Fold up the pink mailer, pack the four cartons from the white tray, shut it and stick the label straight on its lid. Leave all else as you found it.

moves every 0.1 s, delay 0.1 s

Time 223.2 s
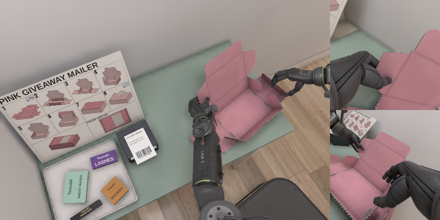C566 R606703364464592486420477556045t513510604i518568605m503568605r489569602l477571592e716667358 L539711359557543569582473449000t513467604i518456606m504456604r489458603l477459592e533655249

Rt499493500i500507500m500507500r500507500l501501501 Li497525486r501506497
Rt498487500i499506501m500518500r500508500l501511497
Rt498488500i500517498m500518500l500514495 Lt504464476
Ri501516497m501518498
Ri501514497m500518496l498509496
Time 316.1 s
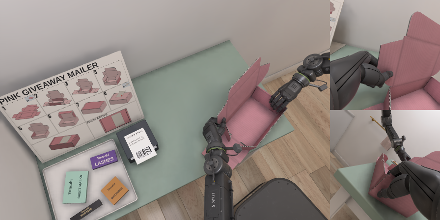C566 R614729358469590469433456440012t510526606i518550607m502551608r489554603l476557592e694654368 L553713337559550563568512427000t523458601i519451607m504455605r490466599l477460592e539673222

hold
R499501499499502501500
R499502499501502499500m502484492r501491497l499493499
R499503499502502498500
R499504499503501498500
R498505498503501497500
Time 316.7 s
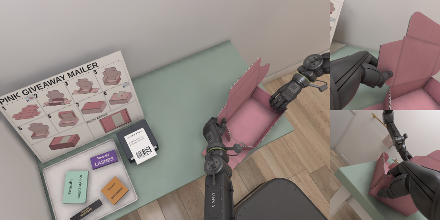C566 R614730358471592472432460439012t510526606i519549606m504551608r489554603l476557592e694652368 L553713337559550563568512427000t523458601i519451607m504455605r490466599l477460592e539673222

R498506498503501497500m500483491l500493499
R498507498503501496500
R498509498504501496500
R498510499504501496500t511549470m503485492l500493499
R499511499503501496500t509549470i497475487m503484491l502495499
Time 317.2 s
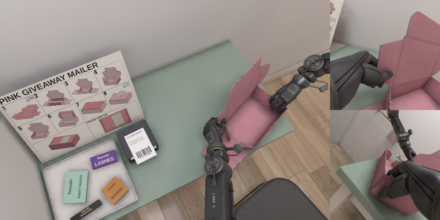C566 R614730358476595478430467437011t510526606i518549606m501551607r489553603l476555592e693649369 L553713337559550563568512427000t523458601i519451607m504455605r490466599l477460592e539673222

R499511499502501497500
hold
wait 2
R499508500 Lt496472479i496530485
R499506500
R499504500
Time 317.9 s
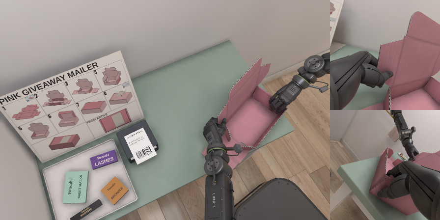C566 R614730358479596483429472436010t510526606i519548606m501550607r489552603l476554592e692647369 L553713337559550563568512427000t523458601i519451607m504455605r490466599l477460592e539673222

R499502500
R500501500497501501500
R500501501495501503500
R500501501493500505500
R501501501493500506500
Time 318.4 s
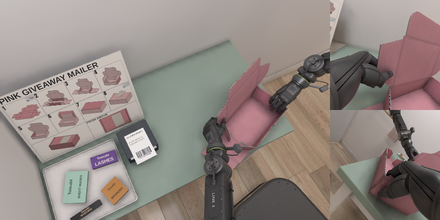C566 R614730358478596480429470436011t510526606i519548606m501550607r489552603l477554592e692647369 L553713337559550563568512427000t524458601i519451607m504455605r490466599l477460592e539673222

R501501501493501507500
R501501501493501507500
hold
hold
Rt510549470l500495499
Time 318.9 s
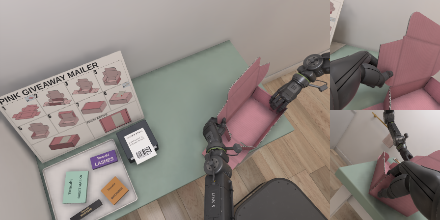C566 R614730358471592472432460439011t509526606i519549606m501551607r489553603l477556592e694652368 L553713337559550563568512427000t524458601i519451607m504455605r490466599l477460592e539673222

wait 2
Rt504528490i498487495m502491496r500496499l500497500
Rt500499500i500499500m500499500r500499500l501500500
Ri500501500m500501500r500501500l500501500
Rt500499499i500501499m499501499r500501499l500501500
Rt500500499i500501499m500502499r500502499l499502500
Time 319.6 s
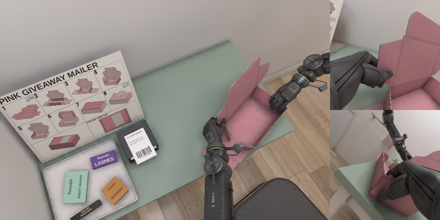C566 R614730358470591471432459440017t509522607i519551607m501553608r489555604l477558592e694653368 L553713337559550563568512427000t524458601i519451607m504455605r490466599l477460592e539673222

Rt500499499i500502499m500502499r500502500l500503500
Rt502496499i500506499m501506498r501506499l500508499
Rt503492499i499512499m501511498r501513499l500511499
Rt504494499i499511499m501510498r501510499l500507500
Rt502499499i498508499m502507498r500504500l500501500
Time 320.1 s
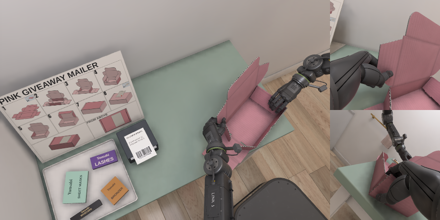C566 R614730358470591471432458440033t511517605i519561605m502563605r490565602l477568592e694653368 L553713337559550563568512427000t524458601i519451607m504455605r490466599l477460592e539673222

Ri499501500m502502499r500498500l500497500
Rt500502500i500497500m502499499r500496500l500496500
Rt500502500i500496501m500496501r500496500l500496500
Rm499495501r499496500
Ri500497500m499495501r499496499
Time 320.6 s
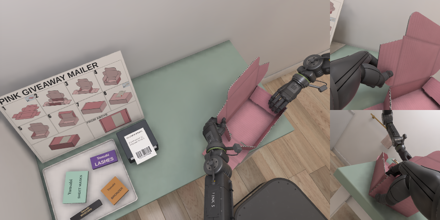C566 R614730358469591471432458440034t513518604i518563605m504565605r490565603l477565592e695653368 L553713337559550563568512427000t524458601i519451607m504455605r490466599l477460592e539673222

Rl500498500
Ri500499500m500497500
Rm500497500l500499500
R500499501502500498500i500499500r501499500
R500499501506500495500m500497500
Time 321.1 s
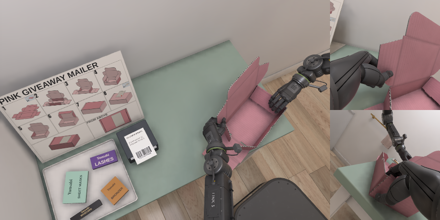C566 R614730358470591471432458440030t513518604i518561606m503561605r489563602l477563592e695653368 L553713337559550563568512427000t524458601i519451607m504455605r490466599l477460592e539673222

R499498500509499491500
R498498500510499490500r500501500
R496498501510499490500e482473504
R494498504510499490500r500500501e479477503
R493499506510498490500r500498500e477483502
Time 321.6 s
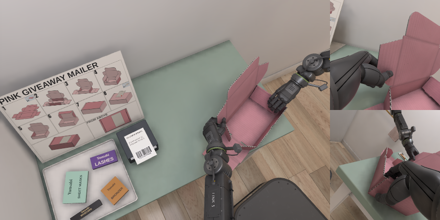C566 R613729359482597483428475435029t513518604i518560605m503560606r490563602l477563592e691646370 L553713337559550563568512427000t524458601i519451607m504455605r490466599l477460592e539673222

R492500507509498490500e479488500
R491500506508498491500e480490499
R491499506508499492500t499503500m500500499e479492499
R491500506507499492500e479493498
R491500507507499493500t499504500e480491497
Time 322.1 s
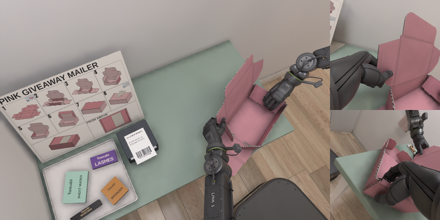C566 R610729362496600496428494431031t513516605i518560605m503560605r490561602l477563592e682640370 L553714337559550563568512427000t524457601i518451607m504456604r490466599l477460592e539673222

R492500505506499494500e483493497
Rt499505499
hold
Rt499506499
hold
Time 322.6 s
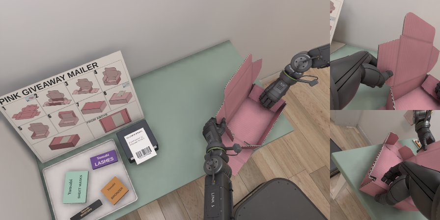C566 R607729364503600502428504430031t513516605i518560605m503560605r490561602l477563592e676637369 L553714337559550563568512427000t524457601i518451607m504456604r490466599l477460592e539673222

Rt499506499m500500501
Rt499507499
hold
R501499498
R501499494t499508499 L502504499
R502500490e504500500
R502500488t500508498e503503501 L501504498
R502500487t500509498e504503500 L500505497
R501500487e503503501 L499505497
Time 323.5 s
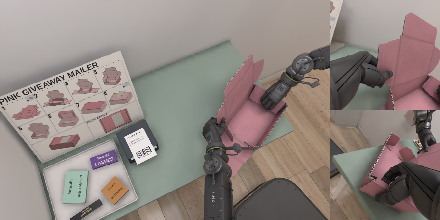C566 R608729362503600503428504430032t513516605i518560605m503561606r490561602l477563592e677637369 L553714337559550563568512427000t524457601i518451607m504456604r490466599l477460592e539672222

R501499487t499510498m500499499e503500500 L498505497
R501500487t499510498e503503501 L499505497
R500499488t499511498 L498504497
R501501487 L498504498t494473480m500507496
R500499489t500508499i500499500r500498500l500498500
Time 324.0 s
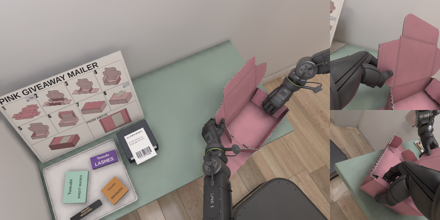C566 R609729357503600503428504430032t513516604i518560605m503560605r490561602l477563592e679637369 L552714336559550563567512427000t524457601i518451607m504457604r490466599l477460592e539672221

Ri500496499r500494500l500494500 L499504498
Rt501512498i500494499m500498500
Rt500514498i500494499m500497500
Rt500515497r500499500
Rt500511498i500498500m500499500r500499500
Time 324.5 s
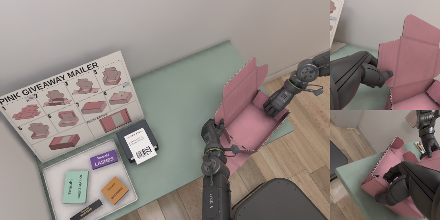C566 R609729354503600503428504430029t513517604i518557605m503559605r490556602l477557592e679636369 L552714336559550563567511427000t524458601i518451607m503458604r490466599l477460592e538672221

Rt500508499i500499500m500501500
Rt499505499i500501500 L500504499499500499500
R499501498t499504499i500501500m500502500 L501506499498500498500
Rt499503499i500501500 L501507499497500497500
R501501499 L502508497
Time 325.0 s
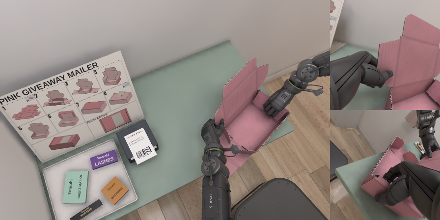C566 R609729354503600503428504430030t513516604i518558605m503559605r490556602l477557592e678636369 L552714336560550562567511427000t524458601i518451607m503457604r490466599l477460592e538671221

R502501500t500505500 L503507496498500499500
R504501501t500509499i500497500m500499500 L504507495499500500500t495473480m501508495
R505500501500501500500t500511498i500496499m500498499 L505507494
R505500501t500508499i500497500m500499500 L506507494500500501500
R505500501t500505499m500499500l500498500 L507508494
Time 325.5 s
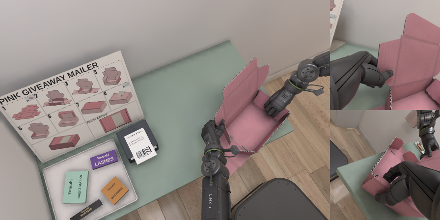C566 R610729355502600502428503430027t513519604i518558605m503559605r490556602l477557592e679636370 L552714335561550562567509426000t525457600i519451607m502457604r490466599l477460592e538671221

R504500501t500502500i500499500 L508508494
Rt500501500 L507507494499499500500
Rl500499500e503504500 L506506496
Rt501501500r500499499 L505506497499500500500
hold
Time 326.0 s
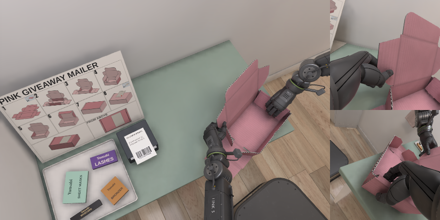C566 R611729355503600503428504431026t512520604i518558605m503559605r489557603l477555592e681636370 L554714333560550563567511427000t525456600i519450607m502457603r490466599l477460592e539673218

Rr500499500 L503506499
Ri499500500r500500501
R501500500r500499500
R503500501t502507499i500497499m500498500r500497499 Lt494474482m502507497
R504500502500499500500t502511498i500494499m500497500r500496499
R504500503
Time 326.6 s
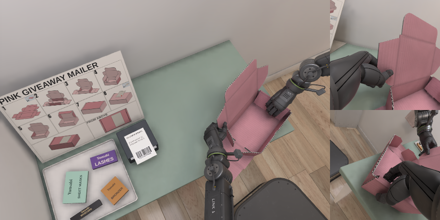C566 R612729355503600502428504431026t512520604i517557605m503559605r489557602l477555592e682637370 L554714333560550562567512426000t526456600i518451607m503458603r490466599l477460592e539673218

R503500502500499500500i500494499m500496499l500499500
Ri500493499m500495499r501496499l500498500
Rt501507499
Rt501508499r500496499
Ri500494498
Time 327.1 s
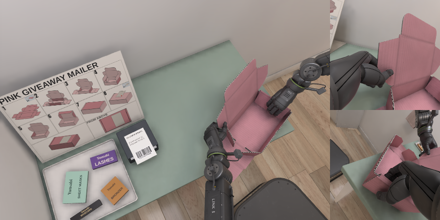C566 R612729356503600502429504430020t513523604i518555606m503557605r490556602l477553592e682637370 L554715333560550562567512426000t526456600i518451607m504458604r490466599l477460592e539673218

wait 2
Rt502512497i500492498m500495498r501495499
Rt504524491i499485495m500491497r501494498
Rt505536481i499478491m501488495r501492497
Rt505536481
Rt505536481i499478491m501487495l500498500
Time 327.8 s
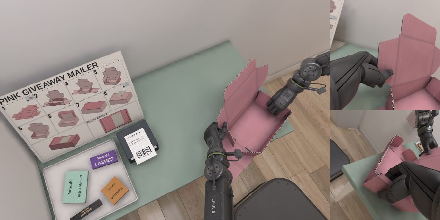C566 R612729356503600502429504430016t513526604i518553605m504555605r490554602l477553592e682637370 L554715333560550562567512426000t526456600i518451607m504458604r490466599l477460592e539673218

Ri498478490r500493498l500497500
Rl500497499
Rt506536480l501497499
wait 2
L503503499499499499500t496486493i498516495m500504498
L503501499t501500500i500501500m500501500
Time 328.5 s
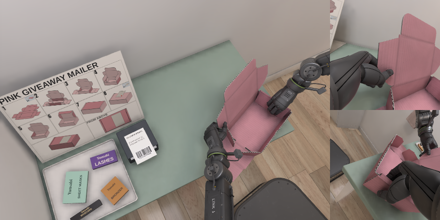C566 R613729356503600502429504429015t512526604i515552605m504554605r489554602l477551592e682637370 L554715333560550562567512426000t526456600i518451607m504458604r490466599l477460592e539673218

Rm500488494r501493498l500499500 Lt500501500i500499500m500499500r500499500l500499500
Lt499501500i501498500m500498500r500498500l500498500
Lt498501499i500496500m500498499r500497500l500497500
Lt498501500i500496500m500498500r499496500l500497500
Lt493511502i499494497m500491500r499486502l499488500
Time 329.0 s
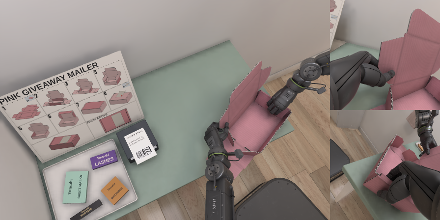C566 R612729356503600502429504429015t512526604i515552605m503554605r490553602l477551592e682637370 L555715333560550562567511427000t528460600i518449608m504454604r490464599l477458592e539673218

Lt490522503i499489496m500487500r499482502l500481500
Lt488526503i500483497m500481500r499477502l500482500
Lt492523502i500478497m500482501r500478501l500482500
Rt505535481l500498500 Lt495517501i500479497m500484501r501484501l500485500
Li500492500r501487500l501490499
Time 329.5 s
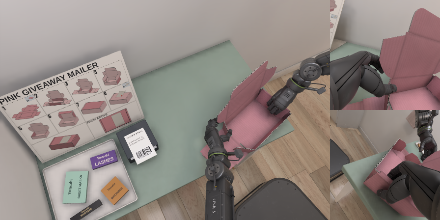C566 R612730356503600502429504430014t514526604i514553605m503553604r490552601l477550592e682637370 L555715333560550562567510427047t515489605i518427604m504431605r489434602l476432592e539673218

L500499499i500501502m500496500
Rt503535481i502477490r500496499l500501500 L495496496l501497499
L491492493i500505502
L487489490i500503501l499496499
R501499499t501535481i498479491m500490496 L487488488i500501500
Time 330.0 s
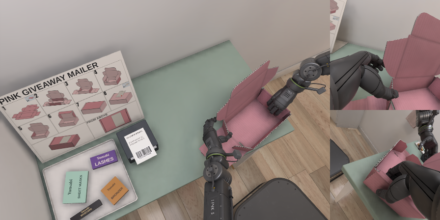C566 R612730356503600502429504430014t516526604i519553605m503552604r490551601l477550592e682637370 L552713331560550562567510427058t513496605i517425606m504425605r490425602l477424591e539672217

L485487485
L484486482
L482484480
L483484481
L488489486
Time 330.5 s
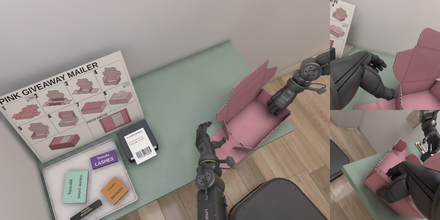C566 R612729356502600502429503430014t515526604i519553605m503552604r490551602l477550592e683637370 L545707324560550562567510427058t513496605i517425605m504425605r490425602l477423591e536663211

hold
hold
Rt500535481r500495498l500499500
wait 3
L502500500
hold
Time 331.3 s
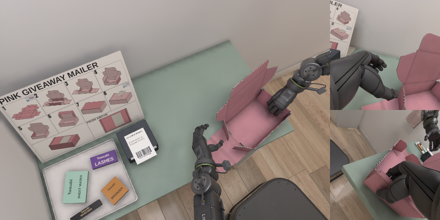C566 R612729356502600502429503430014t515526604i519553605m502552604r489551601l477549592e683637370 L542705322560550562567510427058t513496605i517425605m504425605r490425602l477423591e536659209

hold
Rt499535481r501495499l500501500
hold
hold
Lt504498500i500497500m500499500
Lt526483499i501487498m500491501r499497500
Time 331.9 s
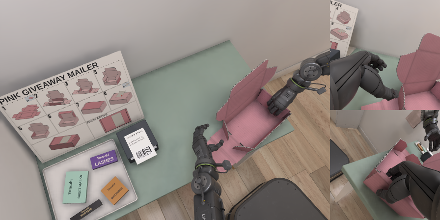C566 R612729356502600502429503430014t515526604i519553605m502552604r489551602l477550592e683637370 L543706322560550562567510427058t513496605i517425605m504425605r490425602l477423591e536659209

Rt499535481i498479490m502490495r501494498l500499500 Lt544462489i503472490m500474498r499488499l498496498
Lt541444473i504464481m500461491r497471493l494485492
Lt513438462i504470480m500463484r497465486l492478486
Lt490451468m500474483r497473486l492478482
Lt484473481i501493493m500488490r499486490
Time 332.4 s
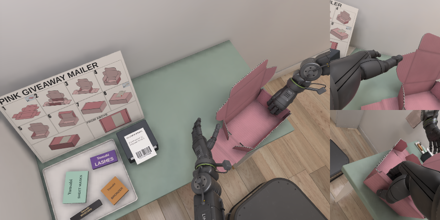C566 R612729356502600502429503430014t514526604i516553605m504552604r490550602l477549592e683637370 L543706322560550562567510427042t563440581i521387589m504385598r487396596l472410585e536659209

Lt494492494i499500501m500497498l497493491
Lt497505505i494519516m500515511r500506505l499498498
Lt495517511i491546525m500560515r501537515l501517511
Lt486528510i494567519m501583487r504573499l508552510
Lt476536502i498555507m502566463r505571467l513565485
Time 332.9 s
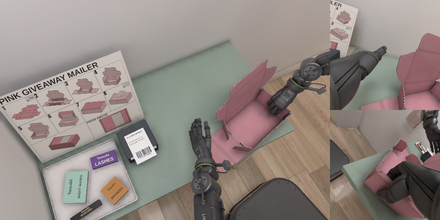C566 R612729356502600502429503430014t514526604i516553605m504552604r490550602l477549592e683637370 L543706322560550562567510427009t548421569i516401599m503398603r486396595l467402578e536659209

Rt498535481i500478490l500501500 Lt475532495m502528462r504541459l511545466
Lt483519495l508516468
Lt492509498i500505499m500501494
Ri498480491r500493497l500499500 Lt498503499r500501495
R500499500 L508494495500500504500t498503498i500504499r500500495
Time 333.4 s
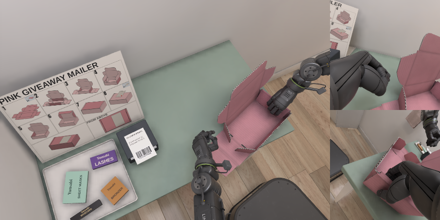C566 R612729356502600502429503430014t513526604i519552605m504552604r490551602l477550592e683637370 L543706322560550562567510427000t520460569i514455606m505463564r491466561l481467553e536659209

R498499502500501500500 L520485489501498512500t499501499
R496499504500502500500 L532478485501497519500t499501499
R494500506500503500500 L541478487501496522500e511507480
R492500507500503500500 L545483495501497523500e509514494
R491500509500504500500 L545491506501497523500e508526508
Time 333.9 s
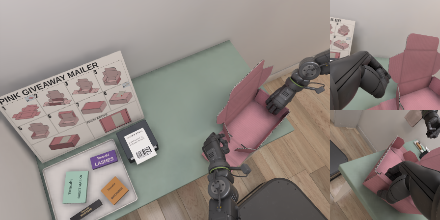C566 R611729357502600502427503431014t512526604i520552605m504552604r489552602l477549592e682638370 L551700318548560564566523429000t518463568i514459605m505464563r491466555l481467551e539661202

R490500509500504500500 L545499514501496523500e510540519
R489500509500504500500 L546503518501496523500e514547528
R490500507500504500500 L547504519502496523500e518550533
R491500507501504500500 L547505518501497523500
R492500506501504500500t501535481i497481492m499490496l501500500 L546506518501497522500
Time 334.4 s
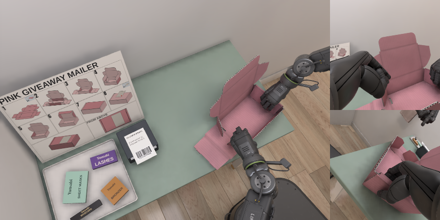C566 R606730361503600502424503436014t512526604i520551605m504552604r489552602l477550592e678639369 L570700324520571567558546433000t518463568i514459605m505464563r491466555l481467551e544677209

R493500506 L545506518501497522500
R495499504500502500500 L544508520501496523500
R498499502 L543510523501496523500e538537541
Rt503536481i495483493m501491496l501498499 L542512525501496523500e539531542
L540513527501496523500e538525542
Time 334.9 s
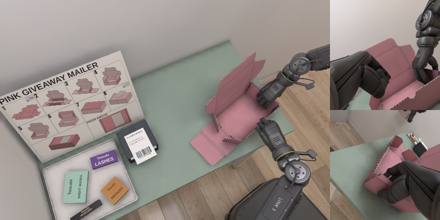C566 R603730363503600502421503439014t512525604i521550605m503552604r489552602l477550592e676640369 L588703333491573568542565437000t518463568i514459605m505464563r491466555l481467551e559697226

Ri497482492 L538514528501497519500e537520539
Ri500480490l500499500 L536514528500499512500e534515536
L528511523500500505500e526509527
L517506513
R500499499t503537480i493485493l499500500
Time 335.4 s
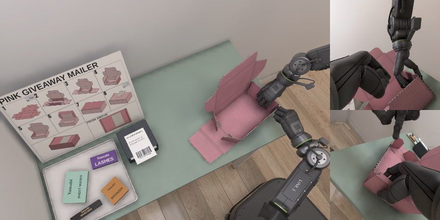C566 R603730363503600502421503439013t512525604i524549604m504551604r489551602l478549591e676640369 L604709345470567568527574439000t518463568i514459605m505464563r491466555l481467551e575706243

hold
hold
Rt505536481i498482492r502493497 L499499499500500500500
L500499499
hold
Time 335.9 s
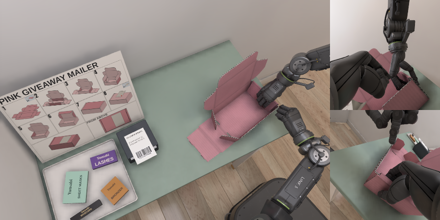C566 R603730363503600502421503439013t510525604i516551604m503552604r489551602l477549591e676640369 L605710346470567568527574439000t518463568i514459605m505464563r491466555l481467551e576706244

Rt506536481i503481492r500495498
hold
hold
L503502507502500501500
L507505516504500502500
L509508522506500503500
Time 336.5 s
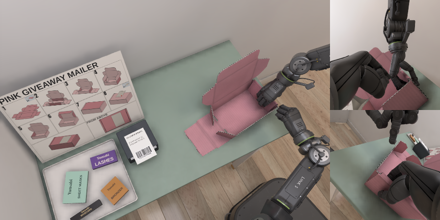C566 R603730363503600502421503439013t511525604i514551604m503551604r489549601l477549591e676640369 L606710347470567568527574439000t518463568i514459605m505464563r491466555l481467551e576706244

R501499499 L509510523506500502500
L505514519506500502500
L500517515506501502500
L498513509
Rt507536481i503480491r501496499
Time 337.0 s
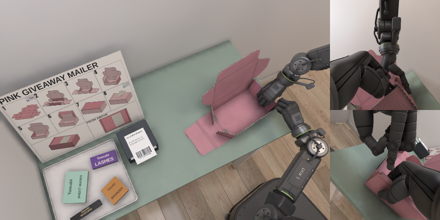C566 R603730363503600502421503439013t511526604i514551604m503551604r489549601l477549591e676640369 L608715357467559574524581446000t518463568i514459605m505464563r491466555l481467551e582707251

hold
hold
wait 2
L499499499
L498499499
hold
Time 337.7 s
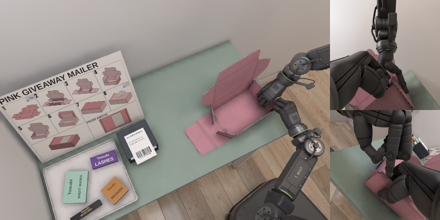C566 R603729363502600502421503439013t512526604i516551605m504551604r490549601l477549591e677640369 L608717358468558575523582447000t518463568i514459605m505464563r491466555l481467551e582707252

hold
hold
Rt505533483i501482492m500493497
Rt504526489i501487495m500496499r500497499
Rt503521492i500490496m500498499r500498499l500501500
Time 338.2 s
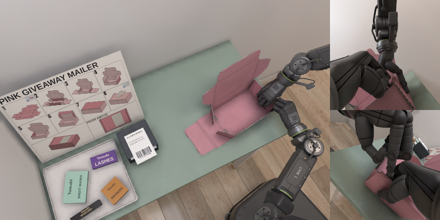C566 R603730363502600502421503439013t513525604i519552605m504551604r490549601l477549591e677640369 L607717358468558575523582447000t518463568i514459605m505464563r491466555l481467551e581706251

Rt501517495i498493498m500499500r499499500
Rt500514496i499494498
Rt500512497i499495499m500499500r500499500
Rt500511497
Rt500509497m499500499
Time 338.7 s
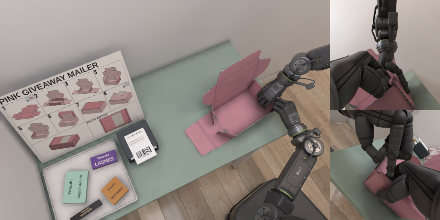C566 R603730363503600502421503439016t513524605i518553605m504552605r489550602l477550591e677640369 L607717358468558575523582447000t518463568i514459605m505464563r491466555l481467551e581706252

L499502499
Rm499500500 L499505499
Rt500508498m500500501 L499507499
Ri500495499r500499500 L499507499
L499507499
L499507499e499499503
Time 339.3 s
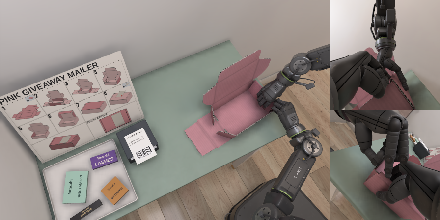C566 R603730363503600502421503439017t513524604i518553605m503553605r490550602l477550591e677640369 L607719358468558575523582447000t518463568i514459605m505464563r491466555l481467551e582707251

Ri500496498m501499499 L500508499e499499503
L500508499i501503499
L500507500i501504499
Ri500497499
hold
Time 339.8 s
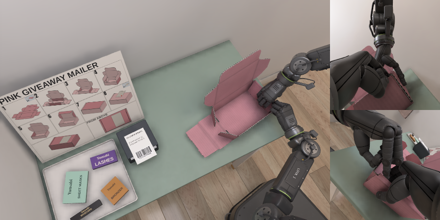C566 R603730363503600502421503439017t513523605i518552605m504553604r490550602l477550591e677640369 L607722358467558575523582447000t518463567i514456606m505464563r491466555l481467551e581706252

Li501506498
Li501507498
hold
Li501507498
Rt501510498 L501500499500500500500t499500500
L501498499i501506498
L500495499
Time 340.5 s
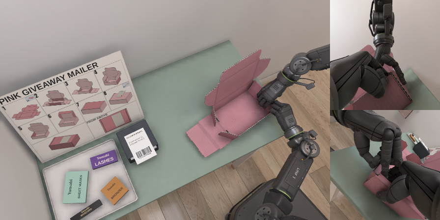C566 R604730364503600502421503439017t513523605i518552605m504552604r490550602l477550591e677640369 L606722358467558575523582447000t518463567i514459605m505464563r491466555l481467551e581706252

L500492499
L500491498i501505498
L502489499
Rt502509497 L503488501
L503490501t501500500i500499500
